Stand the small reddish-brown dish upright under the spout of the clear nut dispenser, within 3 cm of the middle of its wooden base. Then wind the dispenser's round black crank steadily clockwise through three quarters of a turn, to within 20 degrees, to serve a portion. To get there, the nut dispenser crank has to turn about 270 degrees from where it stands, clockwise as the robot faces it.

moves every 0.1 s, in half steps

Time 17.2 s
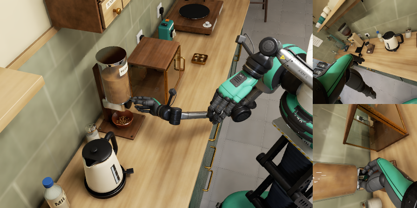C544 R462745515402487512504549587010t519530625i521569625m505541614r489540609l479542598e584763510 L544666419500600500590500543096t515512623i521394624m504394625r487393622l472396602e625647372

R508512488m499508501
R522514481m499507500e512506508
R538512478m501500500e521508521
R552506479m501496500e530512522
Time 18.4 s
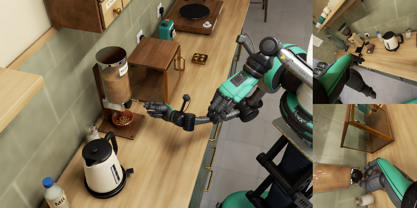C544 R476748508401488512505548587011t519530625i521569625m505543614r489541609l479542598e593766513 L545666419500600500590500543096t515512623i521394624m504394625r487393622l472396602e625646372

R545488484t496493500i500502500m499525511r497526512l494525511e519504518
R572482474t497488500i500508500m499528509r499532510l495530509e529506529
R588476471t499484500i500515500m499522503r499527504l498527503e539508522
R580480472t500482500i500517500m500519501r501519502l499524500e541510508
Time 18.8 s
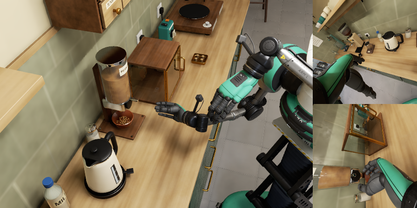C544 R491744502401488512504548587045t515517625i521578626m504576626r486577622l472578610e600768517 L545666419500600500590500543096t515512623i521394624m504394625r487393622l472396602e625647372

R561484479t500481500i500517500m500520500r501519500l500517499e531506501
R532492488t500481500i500517500m500520500r501518500l501513497
Rt500483499i500517499m500520499r501521499l501512495
Rt500486498i500514498m500515499r500513500l500511495
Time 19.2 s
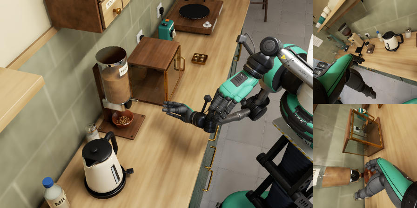C544 R497743500401488512505548587091t515494625i521600625m504600625r488601622l473597606e604769517 L545666419500600500590500543096t515512623i521394624m504394625r487393622l472396602e625646372

Rr500509499l499510495
Rm500504500r500504500
hold
hold
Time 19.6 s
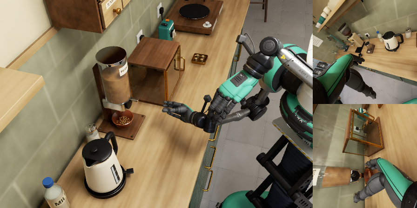C544 R497743500401488512504548588096t515488623i521606624m504607625r487607622l472605602e604769517 L545666419500600500590500543096t515512623i521394624m504394625r487393622l472396602e625647372

hold
hold
hold
hold
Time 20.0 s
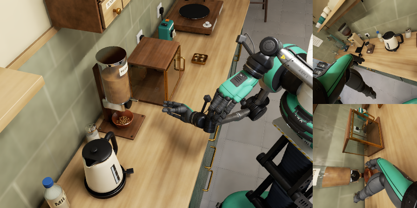C544 R497743500401488512504548588096t515488623i521606624m504607625r488607622l471605602e604769517 L545666419500600500590500543096t515512623i521394624m504394625r487393622l472396602e625647372

hold
hold
hold
hold
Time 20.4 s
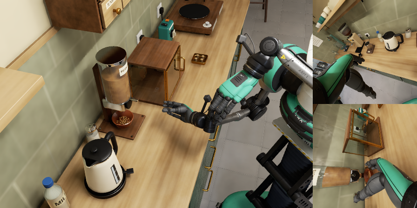C544 R497743500401488512504548588096t515488623i521606624m504607625r488607622l471605602e604769517 L545666419500600500590500543096t515512623i521394624m504394625r487393622l472396602e625647372

hold
hold
hold
hold
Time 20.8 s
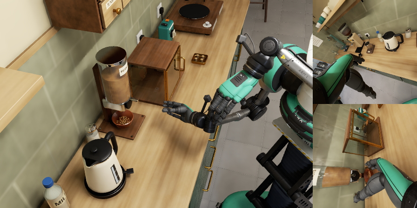C544 R497743500401488512504548588096t515488623i521606624m504607625r488607622l471605602e604769517 L545666419500600500590500543096t515512623i521394624m504394625r487393622l472396602e625647372

done
